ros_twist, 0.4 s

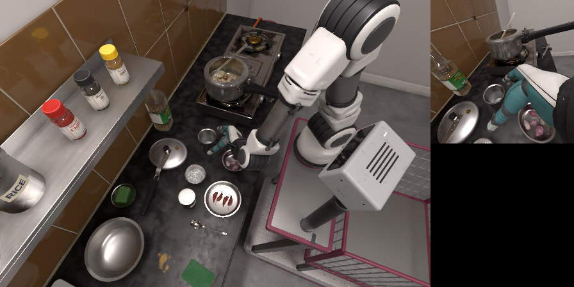R 640 52 145, 70 8 -71, 3 -100 -9, 96, tips 15 -12 123, 21 106 124, 4 106 125, -13 107 122. Camera 455 464 869, 21 -47 -86, -93 -37 -3

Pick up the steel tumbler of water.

twist: {linear: {x: -0.024, y: -0.056, z: -0.006}, angular: {x: -0.19, y: 0.01, z: -0.23}}
gripper: {position: 0.096}
thumb: {thumb_x: 0.000, thumb_y: 0.000, thumb_z: 0.000}
index: {index_x: 0.000, index_y: 0.000, index_z: 0.000}
middle: {middle_x: 0.000, middle_y: 0.000, middle_z: 0.000}
ring: {ring_x: 0.000, ring_y: 0.000, ring_z: 0.000}
